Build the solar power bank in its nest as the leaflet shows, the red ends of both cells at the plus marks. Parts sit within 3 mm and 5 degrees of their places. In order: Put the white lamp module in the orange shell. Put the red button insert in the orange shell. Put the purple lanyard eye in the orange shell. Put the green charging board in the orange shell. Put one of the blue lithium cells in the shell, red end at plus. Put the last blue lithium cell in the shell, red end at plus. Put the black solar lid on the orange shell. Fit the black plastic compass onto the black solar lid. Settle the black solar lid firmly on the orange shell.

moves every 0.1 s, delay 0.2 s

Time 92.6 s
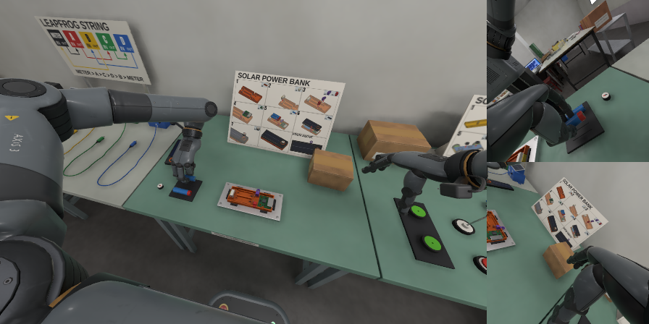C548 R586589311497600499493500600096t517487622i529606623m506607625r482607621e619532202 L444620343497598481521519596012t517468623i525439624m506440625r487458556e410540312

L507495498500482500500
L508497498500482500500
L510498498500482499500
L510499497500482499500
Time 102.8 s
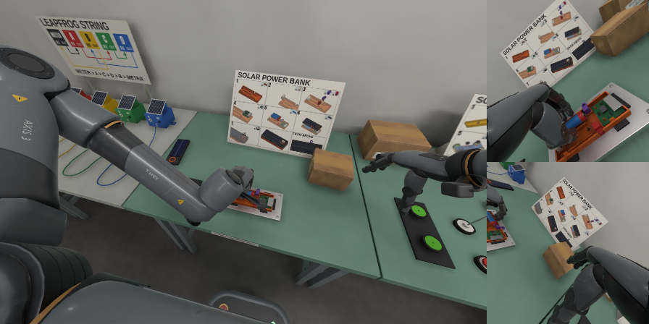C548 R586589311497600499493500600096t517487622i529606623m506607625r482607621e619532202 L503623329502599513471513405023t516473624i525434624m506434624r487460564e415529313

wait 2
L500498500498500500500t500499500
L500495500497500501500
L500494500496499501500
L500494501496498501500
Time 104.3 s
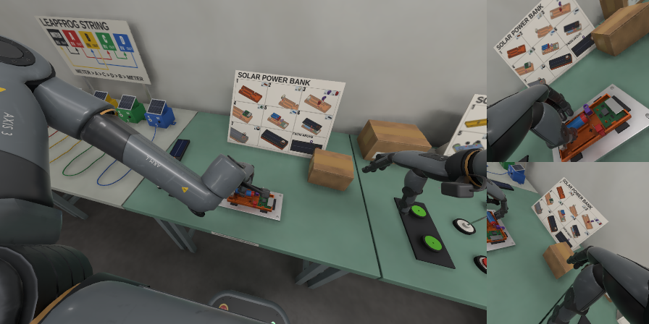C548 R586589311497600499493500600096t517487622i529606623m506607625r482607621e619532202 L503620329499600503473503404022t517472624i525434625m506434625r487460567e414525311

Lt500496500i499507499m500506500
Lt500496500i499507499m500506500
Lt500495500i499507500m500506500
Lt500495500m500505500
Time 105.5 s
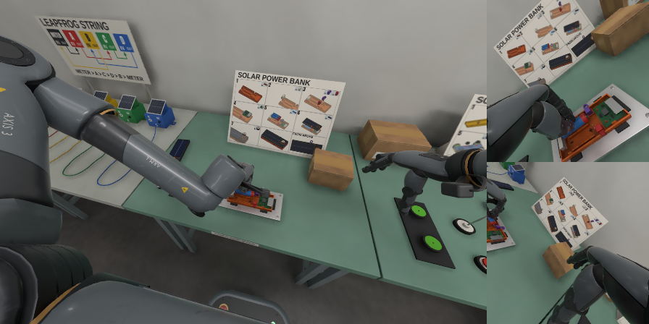C548 R586589311497600499493500600096t517487622i529606623m506607625r482607621e619532202 L503620329499600503473503404000t516457623i524449625m506452623r487460564e414525311

L500506500t504476488i499516493r500500497
L499507499t503481491i499514495m500508496r500500497
L499506499t503485494i499511496m500505497r500499498
Lt502490497i499508497m500503499
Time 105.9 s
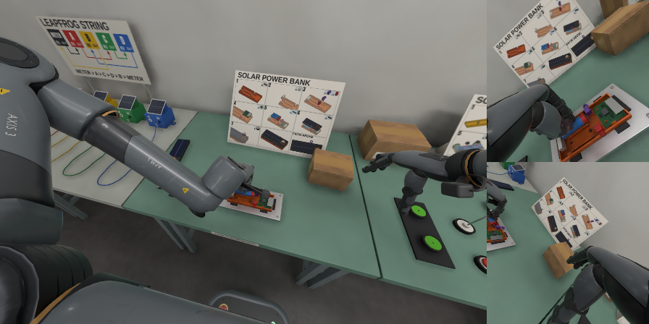C548 R586589311497600500493500600096t517487622i529606623m506607625r482607621e619532202 L503621330499600504473503404000t516456622i524449625m506453623r487460561e415526312

L500504500t502495498i500503498m500500501r500499501
L500505500i500502499r500500502
L499505500t501494498i500501499m500499500r500500503
L499505499t502489497i500503499m500500499
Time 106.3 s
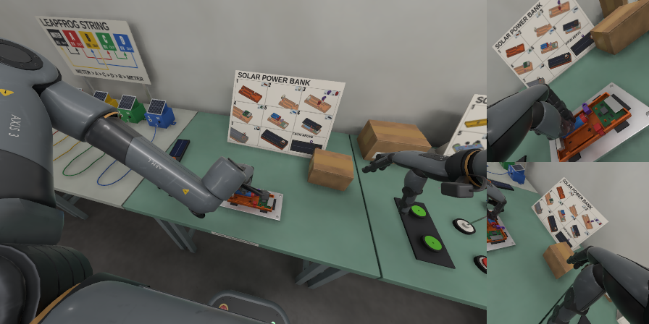C548 R586589311497600499493500600096t517487622i529606623m506607625r482607621e619532202 L503621330499600504473503404000t516459623i524451624m506453623r487459559e415527312

L499506499t502487496i500504498m500501499
Lt502488496i500506498m500502500
Lt501493498i500504499m500501501
L499506500
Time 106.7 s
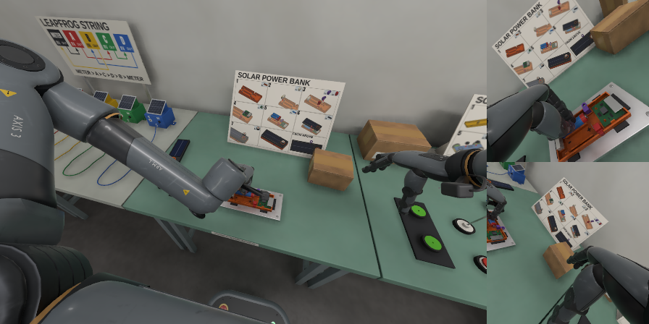C547 R586589311497600500493500600096t517487622i529606623m506607625r482607621e619532202 L503622330499600504473504404000t516460623i524451624m506453622r487459562e415527312

Lm500500501r500500501
L499507499
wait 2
L499506499
R500501501e500496501 L499503499e501499502
Re500490501 L499498499e501494502
Re501486502 L499492500t501496499i500501499m500497501e501490501
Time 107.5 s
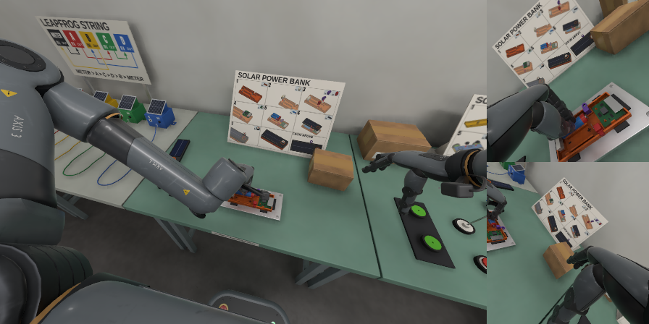C547 R586589311497600500493500600096t517487622i529606623m506607625r482607621e619532203 L503622330499600504473504404000t516460624i524451624m506454622r487459563e415527312

Re501483503 L500486500i500499499r500501502e500486500
Re501481504 L500482500t501495499e500482500
Re501480505 L500481500t501493498i500501499m500501500e500481500
Re501479505 L500481500i500501499e500481500
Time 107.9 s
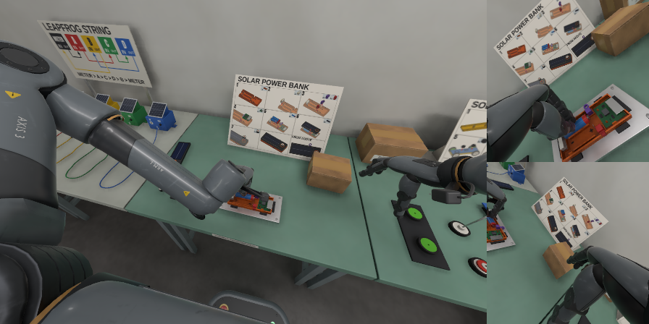C548 R586594311497600499493500600096t517487622i529606623m506607625r482607621e619531203 L503623329499600503473503404000t516460624i524451624m506451624r487459563e415528312

Re501481505 L500483500t501494498i500501499m500501499e500483500
R500500500e501484505 L500486500i500500499m500500499e500486501
R500499500e501488504 L500489500i500501499e500490501
L500493500t502490497i500502498m500502499r500500499
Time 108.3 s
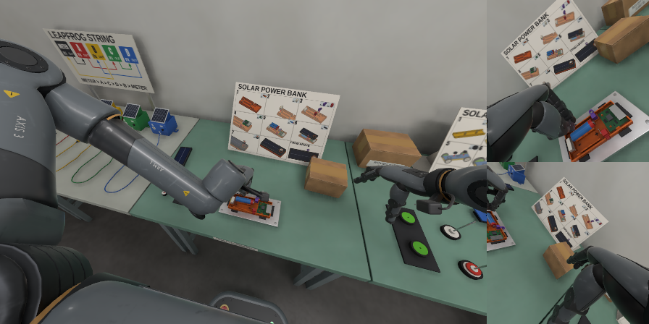C548 R586602311497600499493500600096t517487622i529606623m506607625r482607621e620530205 L503623329499600503473503404000t516460624i524451624m506451624r487460564e415528312

Lt502489496i500503498m500503499
Lt502488496i500504498r500499498
Lt502489496i500503498
Li500503498r500500498
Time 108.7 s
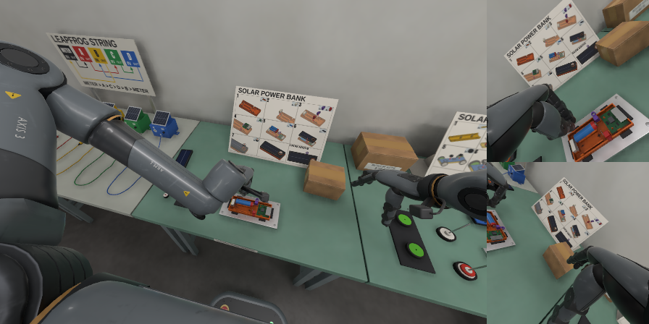C548 R586605311497600499493500600096t517487622i529606623m506607625r482607621e620531206 L503623329499600503473503404000t516459623i524451624m506451623r487460564e415528312

Lt502489496i500504498r500500499
Lt503487496i500504498m500504498r500500499
Li500505498
hold
Lt502490497i500502499m500502499
Lt502492497m500501499
hold
Lt502490497m500502499
Lt503483494i500506497m500505497
Lt503482493i499507497m500506497r500500499
Lt503487495i500504497m500504498
Li500504498
Lt503483493i499507496m500506497
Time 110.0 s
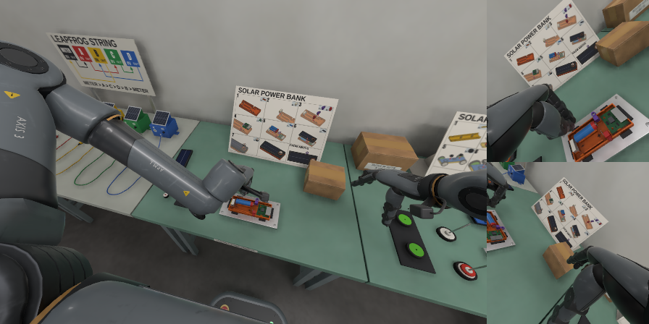C548 R586605311497600499493500600096t517487622i529606623m506607625r482607621e620531206 L503623329499600503473503404000t515459623i524451624m506451623r487459561e415528312

Lt505472486i499515493m500511493r500499499
Lr500499498
L498501500t504478490i499512495m500508495r500500499
L496503501t502490496i500506497m500503498r500501503
L492506502t501506500i501494500m500492501r500501506
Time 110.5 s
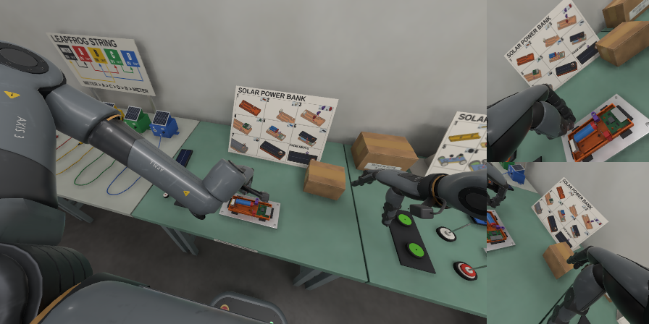C548 R586605311497600499493500600096t517487622i529606623m506607625r482607621e620531206 L503623329499600503473503404000t516456622i524449625m506451623r487458560e415528312

L487508503t501508501m500493501
L481510504t501509501i501493500m500492501r500501505e486504493
L476512505500499500500t500506501i500496500m500496501
L473513505t500507500i501494500m500493500e472515485
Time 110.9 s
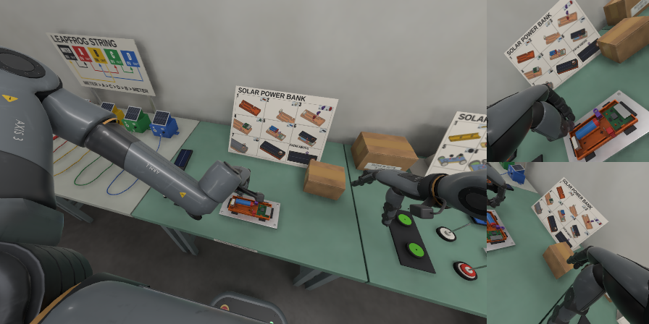C548 R586605311497600499493500600096t517487622i529606623m506607625r482607621e620531206 L499626330499600503473503404000t517460622i524445624m506446624r487459564e412530311

L472512505t500504500m500496500
L471509505t500506500i501494500m500493500e471511479
L471506505t500503500i500497500m500497500e471510477
L470505504t500506500i501494500m500494500
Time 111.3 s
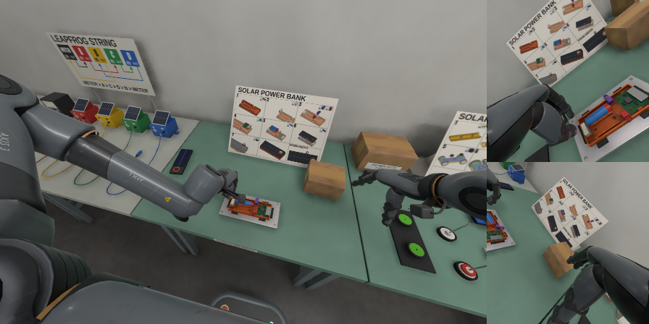C548 R586605311497600499493500600096t517487622i529606623m506607625r482607621e620531206 L488630333499600503474503404013t517468623i525438624m506439624r487460567e402534305

L469505503t500508500i501493500m500492500
L469505502
L470505501e480502472
L470505500
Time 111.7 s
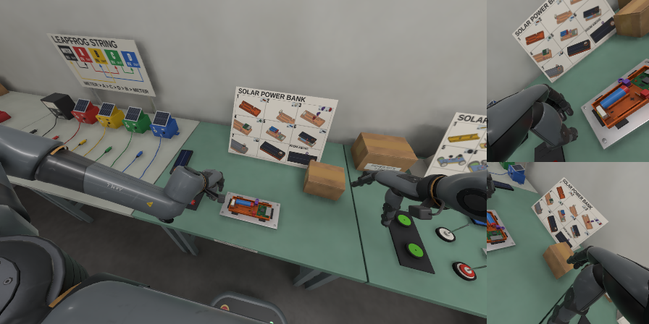C548 R586606311497600499493500600096t517487622i529606623m506607625r482607621e620531207 L475634334499600503474503404026t517474623i525432624m506432624r487460567e391537295

L469504499
L469504499
L469504498
L473504496
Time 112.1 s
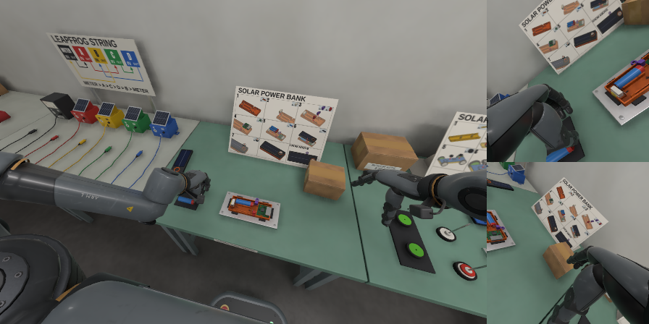C548 R586605311497600499493500600096t517487622i529606623m506607625r482607621e620531206 L462636335499600503474503404034t517478623i526428624m506428624r487460567e383536283

L478503496
L485502497
L491501498
L495501499
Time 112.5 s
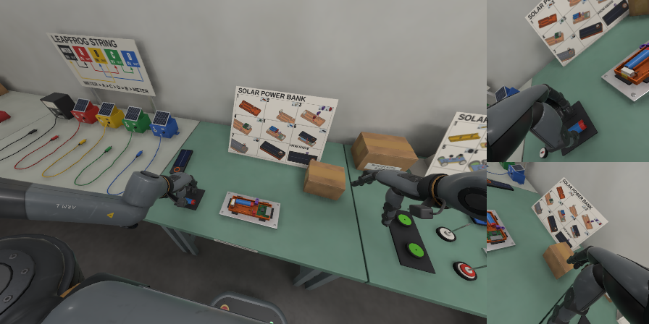C548 R586605311497600499493500600096t517487622i529606623m506607625r482607621e620531206 L450637333499600503474503404034t517478623i526428624m506428624r487460567e379535273

hold
hold
hold
L500502501
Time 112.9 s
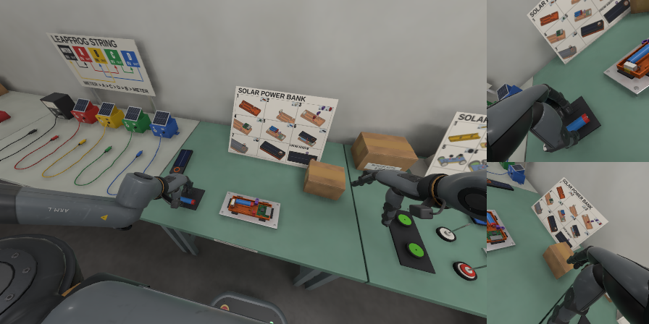C548 R586605311497600499493500600096t517487622i529606623m506607625r482607621e620531206 L447638333499600503474503404034t517478623i526428624m506428624r487460567e378534270

L501504501
L501505501
L500505501
L500505501
L500505500
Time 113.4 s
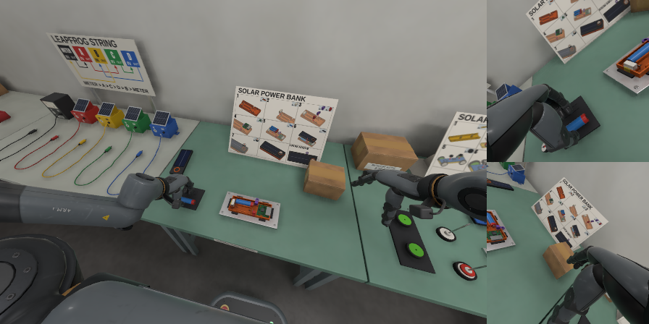C548 R586605311497600499493500600096t517487622i529606623m506607625r482607621e620531206 L448639333499600503474503404034t517478623i526428624m506428624r487460567e379535272

L500506500
L500506500
L500505500
L500503500
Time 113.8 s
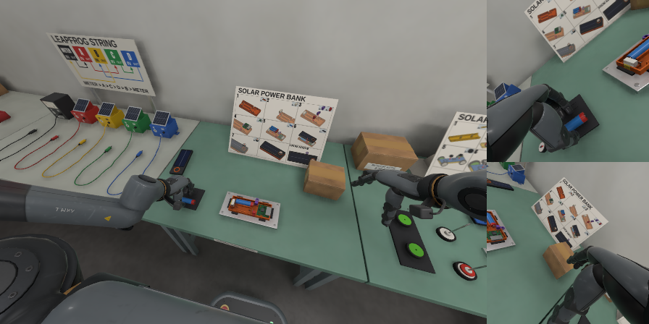C548 R586605311497600499493500600096t517487622i529606623m506607625r482607621e620531206 L448641333499600503474503404034t517478623i526428624m506428624r487460567e379536274

L500502500
hold
hold
Lt500499500i500501500m500501500
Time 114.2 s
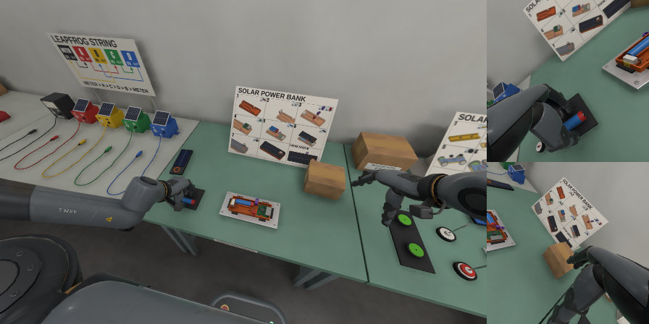C548 R586605311497600499493500600096t517487622i529606623m506607625r482607621e620531206 L448643333499600503474503404034t517478623i526428624m506428624r487460567e380537275

Lt500496500i500504500m500504500
hold
Lt500496500i500504500m500504500
Lt500497500i500504500m500504500
Lt500497500i500504500m500504500
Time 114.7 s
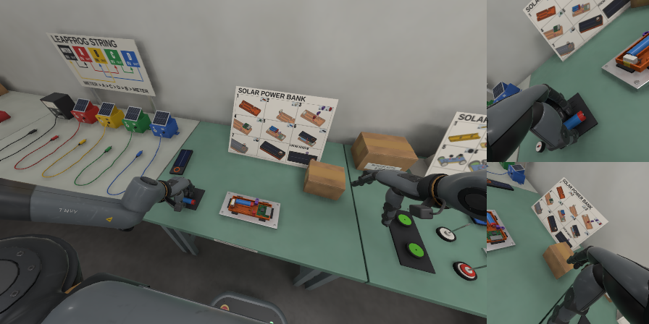C548 R586605311497600499493500600096t517487622i529606623m506607625r482607621e620531206 L448643333499600503474503404028t517476623i525431624m506431624r487460567e380537275

Lt500497500i500504500m500504500
Lt500497500i500504500m500504500
Lt500497500i500504500m500504500
Lt500497500i500504500m500504500
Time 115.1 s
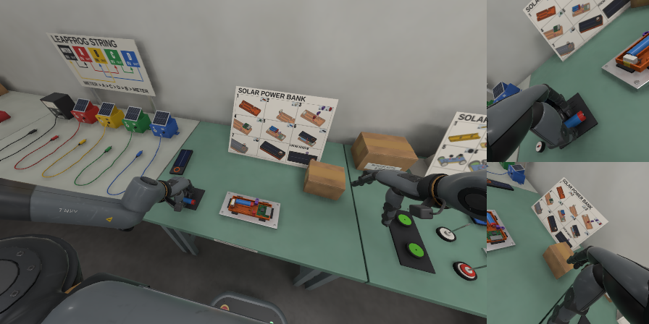C548 R586605311497600499493500600096t517487622i529606623m506607625r482607621e620531206 L448643333499600503474503404019t517472623i525437624m506436624r487460567e380537275

Lt500499500i500501500m500504500
Lt500498500m500501500r500500499
Lt501493498i500503499m500502499r500499498
Lt501488496i500505498m500504497r500500497
Lt501487496i500506498m500505497r500500497
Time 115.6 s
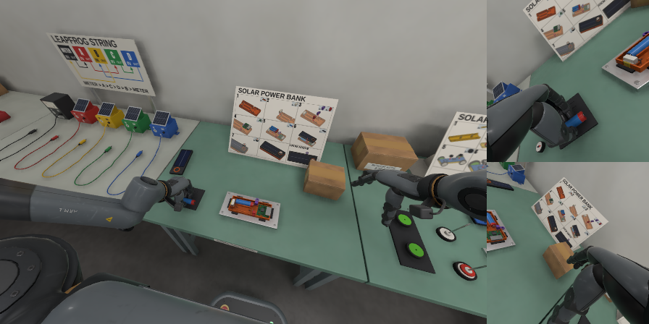C548 R586605311497600499493500600096t517487622i529606623m506607625r482607621e620531206 L448643333499600503474503404015t517471624i525439625m506439625r487460567e380537275

Li499507498m500506498r500500497
Lt501489497m500506498r500500497
Lr500500497
Lr500500497
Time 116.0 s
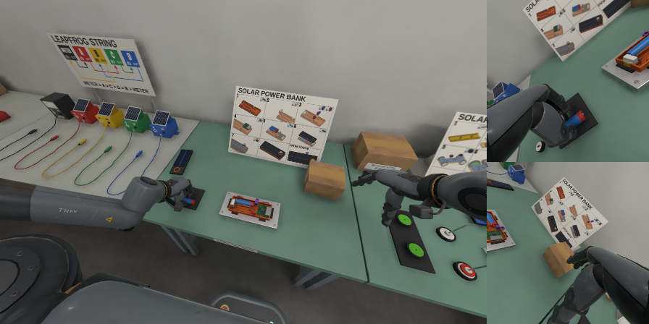C548 R586605311497600499493500600096t517487622i529606623m506607625r482607621e620531206 L448643333499600503474503404013t517468623i525439624m506439624r487460564e380537275

L500498500
L500496500r500499497
L500494500
L500493500
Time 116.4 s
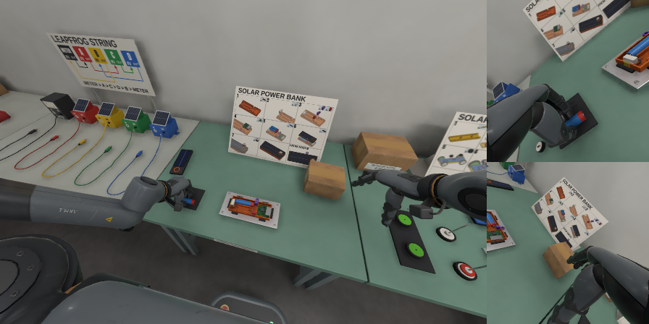C548 R586605311497600499493500600096t517487622i529606623m506607625r482607621e620531206 L448643333499600503474503404013t517469623i525440625m506440624r487460560e379536275

L501491501r500499499
L503490501
L506490502
L510491502
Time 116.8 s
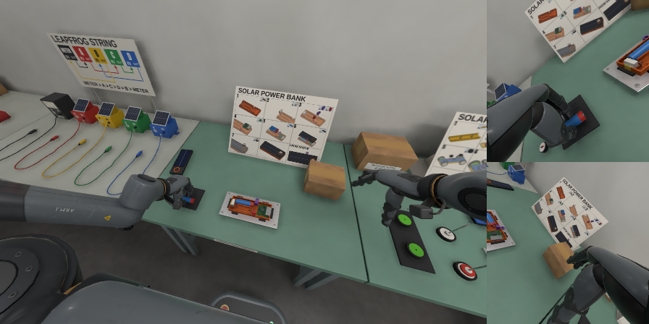C548 R586605311497600499493500600096t517487622i529606623m506607625r482607621e620531206 L448640334499600503474503404013t517469623i525440625m506440624r487459557e379535273

L513493502
L517495501
L521496501
L524496500501500500500
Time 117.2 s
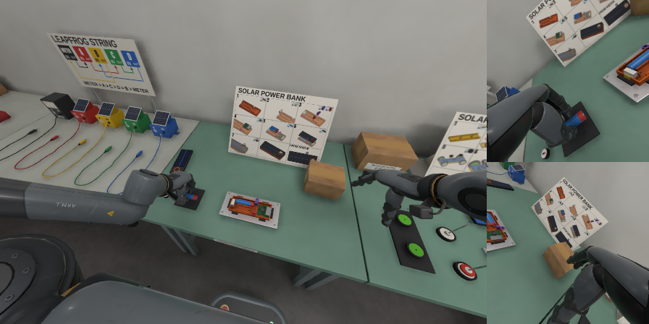C548 R586605311497600499493500600096t517487622i529606623m506607625r482607621e620531206 L451636334499600503474503404013t517469623i525440625m506440624r487458557e379535274

L527497499
L529498498501500499500
L529498497502500499500
L528498495
